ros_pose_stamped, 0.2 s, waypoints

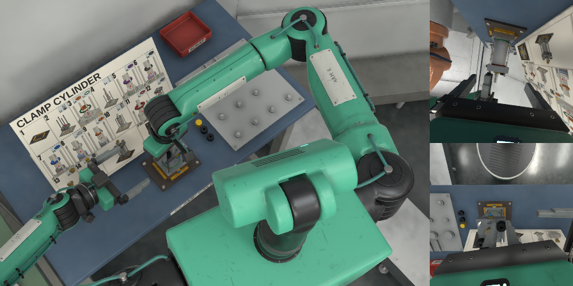R 451 36 151, 0 1 -100, -38 93 1, 20. L 463 135 138, 26 -94 -20, 96 26 0, 110. Base. Camera -90 230 1436, 36 -22 -91, -46 -89 4
right_pose: {position: {x: 0.4507, y: 0.0362, z: 0.1515}, orientation: {x: -0.193, y: 0.981, z: 0.003, w: 0.000}}
right_gripper: {position: 0.0199}
left_pose: {position: {x: 0.4633, y: 0.1345, z: 0.1379}, orientation: {x: 0.471, y: 0.617, z: -0.383, w: 0.501}}
left_gripper: {position: 0.1098}
base: {forward: 0.0000, left: 0.0000, turn_left: 0.000}

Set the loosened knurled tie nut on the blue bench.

right_pose: {position: {x: 0.4505, y: 0.0354, z: 0.1546}, orientation: {x: -0.192, y: 0.981, z: 0.003, w: 0.000}}
right_gripper: {position: 0.0120}
left_pose: {position: {x: 0.4633, y: 0.1347, z: 0.1378}, orientation: {x: 0.471, y: 0.617, z: -0.383, w: 0.501}}
base: {forward: 0.0000, left: 0.0002, turn_left: 0.000}
